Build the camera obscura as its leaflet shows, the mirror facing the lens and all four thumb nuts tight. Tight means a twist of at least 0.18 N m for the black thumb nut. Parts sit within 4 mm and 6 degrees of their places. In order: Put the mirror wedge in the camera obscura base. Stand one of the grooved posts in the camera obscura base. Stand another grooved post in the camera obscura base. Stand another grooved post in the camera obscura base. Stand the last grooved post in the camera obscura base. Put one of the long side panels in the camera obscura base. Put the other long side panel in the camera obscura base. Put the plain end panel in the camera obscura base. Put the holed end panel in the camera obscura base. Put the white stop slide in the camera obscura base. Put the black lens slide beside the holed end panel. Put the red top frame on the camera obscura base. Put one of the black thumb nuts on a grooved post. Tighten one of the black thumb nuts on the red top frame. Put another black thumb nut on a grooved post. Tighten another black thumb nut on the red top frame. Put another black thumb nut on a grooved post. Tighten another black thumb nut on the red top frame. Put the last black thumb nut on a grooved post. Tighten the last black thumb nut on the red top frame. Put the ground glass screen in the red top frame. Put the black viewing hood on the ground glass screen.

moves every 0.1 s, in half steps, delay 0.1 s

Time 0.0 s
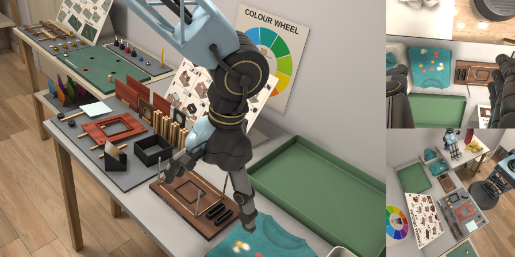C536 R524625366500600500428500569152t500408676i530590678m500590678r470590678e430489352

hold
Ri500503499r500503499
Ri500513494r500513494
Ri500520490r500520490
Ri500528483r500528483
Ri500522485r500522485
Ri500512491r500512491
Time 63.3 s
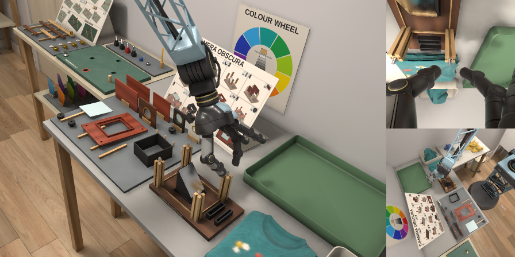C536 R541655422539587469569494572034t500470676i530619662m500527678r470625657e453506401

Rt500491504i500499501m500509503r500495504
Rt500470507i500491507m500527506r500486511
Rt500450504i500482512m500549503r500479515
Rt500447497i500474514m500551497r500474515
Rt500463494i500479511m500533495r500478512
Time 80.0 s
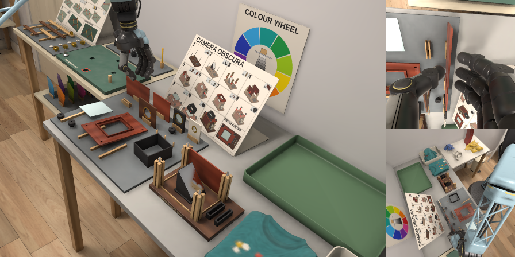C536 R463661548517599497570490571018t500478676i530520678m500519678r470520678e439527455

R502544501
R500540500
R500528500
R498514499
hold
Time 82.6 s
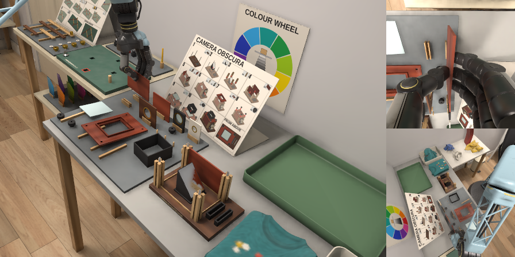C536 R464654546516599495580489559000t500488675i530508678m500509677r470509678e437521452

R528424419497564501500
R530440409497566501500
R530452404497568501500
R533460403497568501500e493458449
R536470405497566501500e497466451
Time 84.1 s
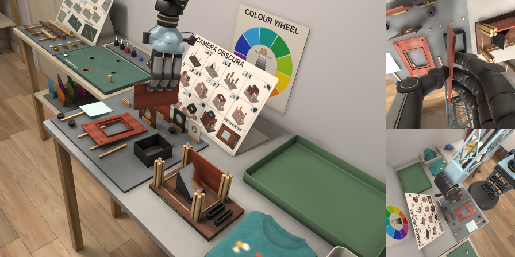C536 R490629473488598486533490406000t500488675i530508678m500509677r470509678e431493415

R532500405499564502500e505488458
R533500401499566502500
R536504396499566502500
R540510391499564502500
R539516388500564500500
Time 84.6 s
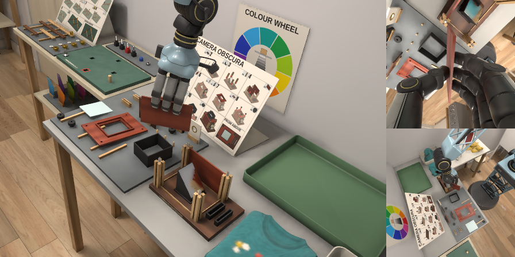C536 R499630446481598496472490405000t500488675i530508678m500509677r470509678e433491404

R535526387500562500500
R534534390500556500500e526508459
R528540410500540500500
R517540440500520500500
R507530475
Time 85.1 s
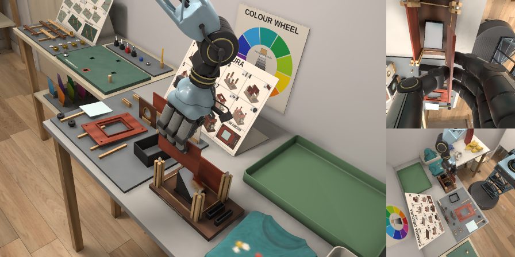C536 R508638419480598506431490429000t500488675i530508678m500509677r470509678e439493396

R503514493
hold
hold
hold
R500502500498500499500
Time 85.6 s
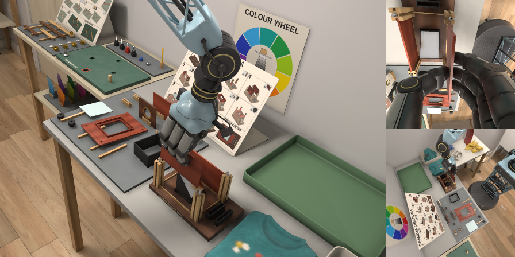C536 R509641417481598506430490429000t500488675i530508678m500509677r470509678e440494395

R500506500
R500510500498502499500
R501510498
R501506498
R501504498
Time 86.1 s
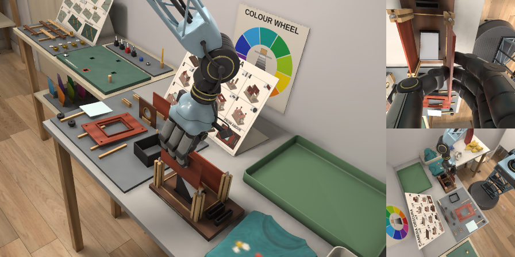C536 R509643417481598505430490430000t500488675i530508678m500509677r470509678e441494396

R499502497
Rt500526486i500482491r500484492
R499500497
R499502497
R501502498
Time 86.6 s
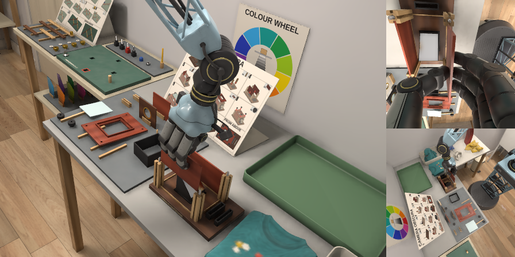C536 R509644416481598505429490430000t500488675i530508678m500509677r470509678e441494396

R503502499
R505502498
R503504497
hold
R501504498
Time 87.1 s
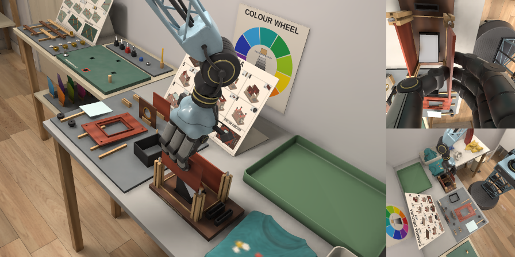C536 R510645416481598505430490430000t500488675i530508678m500509677r470509678e442495396

R502504501
R502506501500502500500
R499506502499502497500
R497508503497500497500
R494508504497498497500
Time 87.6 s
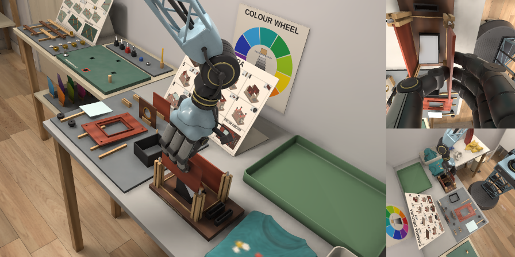C536 R510646416482598505429490431000t500488675i530508678m500509677r470509678e442495397

R497508503497498497500
R497504501
hold
hold
R502502501
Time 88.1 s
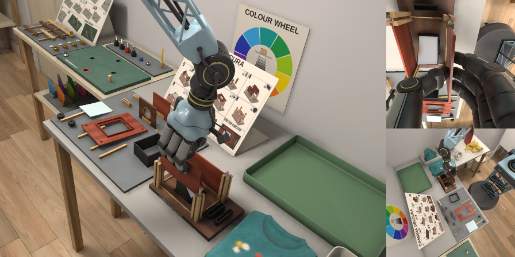C536 R509648416483599503429490430000t500488675i530508678m500509677r470509678e442495398

R501516503
R501534503
R501556503
R502566501
R499560502e534530501
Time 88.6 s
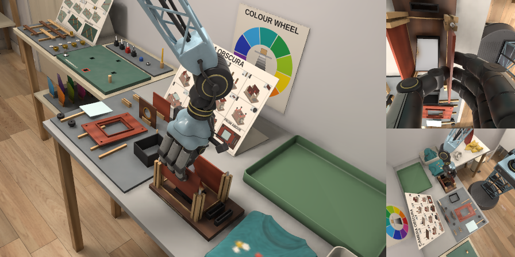C536 R509657416483599503429490430000t500488675i530509678m500509677r470509678e446499400

R499546502
R501532503
R501522503
R502512501
hold
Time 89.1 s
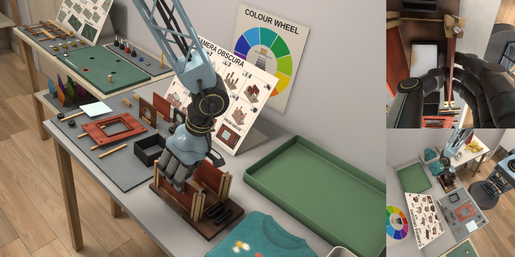C536 R509667417483599503429490430000t500488675i530509678m500509677r470509678e453505401

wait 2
R502500501t500513494i500490496m500493497r500492497
Rt500501500i500499500m500499500r500499500
R502502501t500499500i500501500m500501500r500501500
hold
R500502500t500499499i500500499m500500499r500500499
R500496500i500500499m500501499r500501499
R500478500t500495500i500505500m500505500r500505500
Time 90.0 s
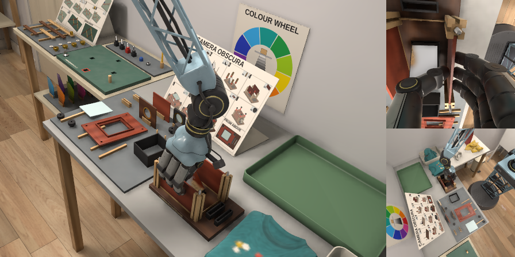C536 R509667417483599503429490430002t500486676i530511678m500511678r470512678e453506401

R500458504t500491500i500510500m500509500r500509500
R496446531r500507500
R489446563t500496500i500505500m500504500
R484460593i500501500e470486535
R480478613e481498544
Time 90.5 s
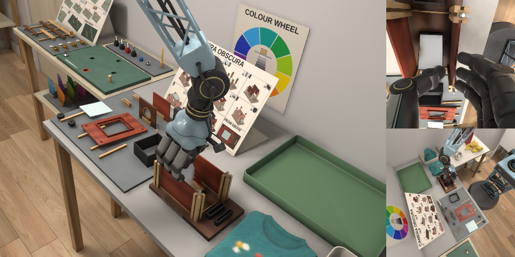C536 R508656426484599503429490430018t500478675i530520678m500520678r470520678e445500405

R479488621e486504553
R478488623e485506555
R478490623e487512555
R478496623e492516555
R479498626
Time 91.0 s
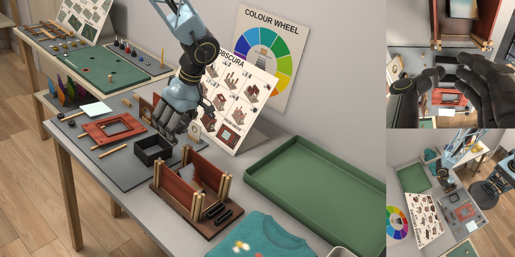C536 R502652455484599502429490430018t500478676i530520678m500520678r470520678e442501417

R478498628
R474498628
R472502627
R475506626502498501500e495534557
R477512625
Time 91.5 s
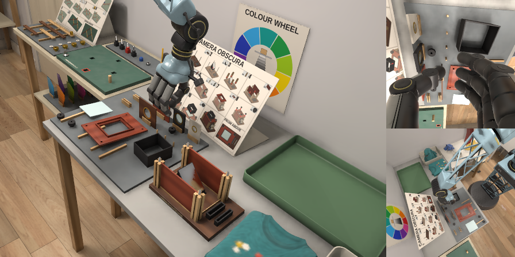C536 R495652493483599502430489430018t500478676i530520678m500520678r470520678e438510438

R480518618e487546573
R482520610e474546582
R485524581e477540564
R492524549e487528540
R498516519e495514517
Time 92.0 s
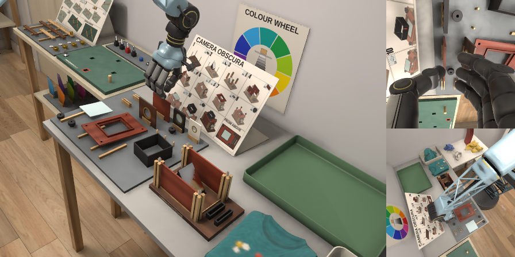C536 R490657520483598502430489429018t500478676i530520678m500520678r470520678e435520453

hold
hold
hold
hold
hold
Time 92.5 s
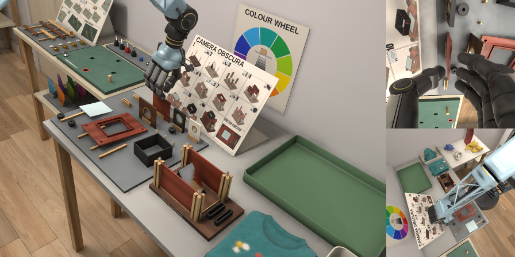C536 R489659522483598503430490429018t500478676i530520678m500520678r470520678e434522456

R499512497e493506510
R499526497e488514523
R499540497e487522531
R499542497e487524531
R499536497e489522526
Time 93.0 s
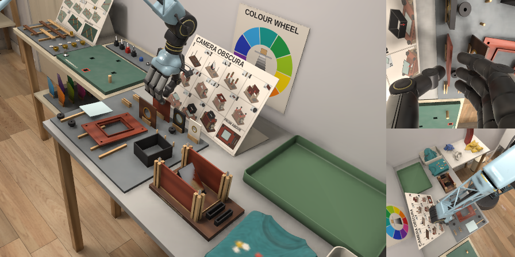C536 R489666522483598503430490429018t500478676i530520678m500520678r470520678e432526462

R498526499e492516518
R500512500
R501504498
hold
hold
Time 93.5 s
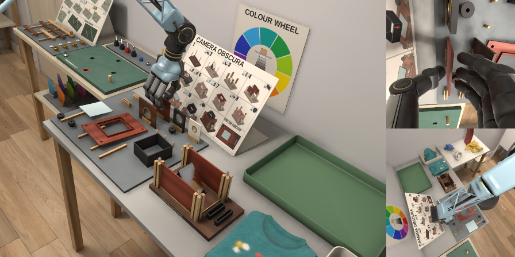C536 R489670521483598503430490429018t500478676i530520678m500520678r470520678e431528464

Rt500501500i500498500r500499500
Rt500504500i500495500m500496500r500495500
Ri500495500
Rt500504500i500495500r500495500
Rt500504500i500495500m500496500r500495500
Rt500504500i500495500r500495500
Rt500504501i500495500m500496501r500495500
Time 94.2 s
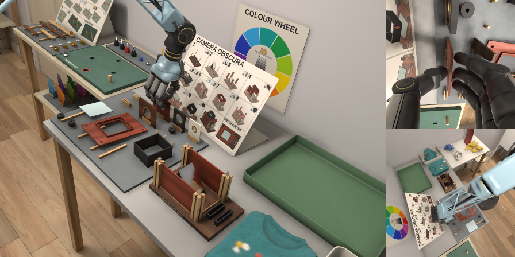C536 R489670521483598503430490429010t500483675i530514678m500516678r470514678e431528464

Rt500504501i500494500m500496501r500495500
Rt500502500m500496500r500495500
Rt500499500i500499500m500494500r500500499
Rt500511495i500494497m500495498r500495498
Rt500522489i500489494m500491495r500490495
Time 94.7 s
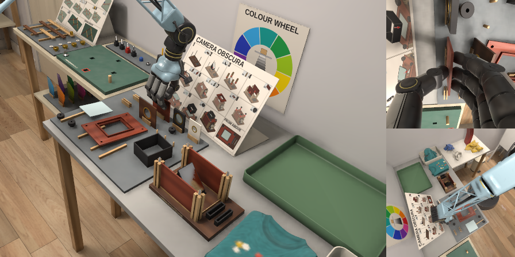C536 R489670521483599503430490429002t500485677i530509679m500510678r470509679e431528464

Rt500531483i500484492m500487493r500485493
Rt500529484i500485493
hold
Rt500527485
hold
R500496500
R500478500e482490506
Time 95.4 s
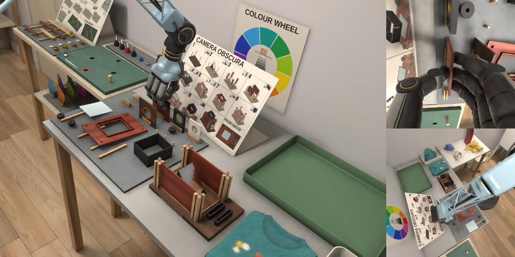C536 R489670521483598503430490429000t500487675i530508678m500509677r470509678e431528464

R501452498e469480506
R501416492500490500500
R507392479500476500500
R513394445500460500500
R516412416501444503500
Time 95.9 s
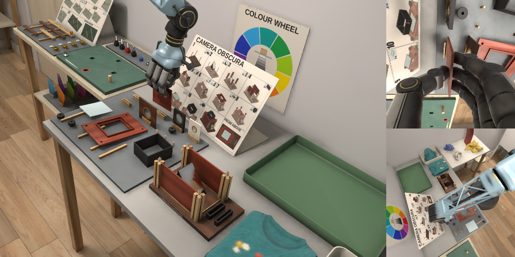C536 R490653519483599502436490424000t500488675i530508678m500509677r470509678e425520461

R520434398500436504500
R522452388498434504500
R520470387498432504500
R521478389498432504500
R523486386498432504500
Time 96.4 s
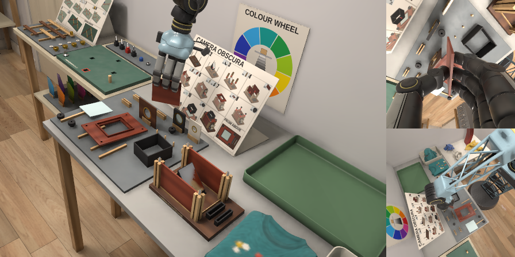C536 R495636490483598492495491401000t500488675i530508678m500509677r470509678e426503441

R523490384498432504500
R525494380498434504500
R526500378497434501500
R523510379497440501500e509476443
R518518386497448501500
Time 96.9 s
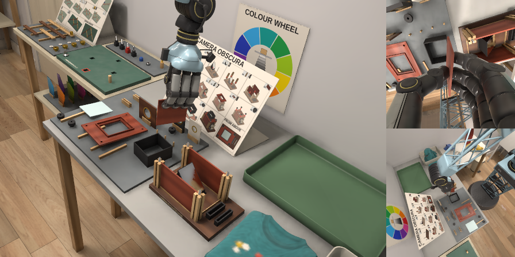C536 R502635457490598482554491417000t500488675i530508678m500509677r470509678e429496425

R513528412497466501500
R507528447498484499500
R503518477
hold
R502498501500500500500
